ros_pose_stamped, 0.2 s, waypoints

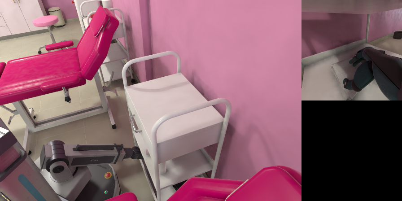R 513 -415 168, 65 -19 -74, -17 -98 10, 50, tips 15 15 122, 24 80 123, 6 80 123, -9 31 79, -19 32 71. Camera -300 -795 1453, 68 36 -63, 42 -90 -7
pose: {position: {x: 0.5131, y: -0.4151, z: 0.1682}, orientation: {x: 0.930, y: -0.060, z: 0.355, w: 0.077}}
gripper: {position: 0.0500}
thumb: {thumb_x: 0.0153, thumb_y: 0.0150, thumb_z: 0.1216}
index: {index_x: 0.0239, index_y: 0.0802, index_z: 0.1231}
middle: {middle_x: 0.0059, middle_y: 0.0798, middle_z: 0.1227}
ring: {ring_x: -0.0085, ring_y: 0.0312, ring_z: 0.0785}
little: {little_x: -0.0186, little_y: 0.0320, little_z: 0.0706}

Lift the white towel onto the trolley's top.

pose: {position: {x: 0.5128, y: -0.4145, z: 0.1675}, orientation: {x: 0.930, y: -0.060, z: 0.355, w: 0.076}}
gripper: {position: 0.0497}
thumb: {thumb_x: 0.0153, thumb_y: 0.0148, thumb_z: 0.1216}
index: {index_x: 0.0239, index_y: 0.0798, index_z: 0.1227}
middle: {middle_x: 0.0059, middle_y: 0.0790, middle_z: 0.1231}
ring: {ring_x: -0.0094, ring_y: 0.0316, ring_z: 0.0782}
little: {little_x: -0.0183, little_y: 0.0320, little_z: 0.0707}
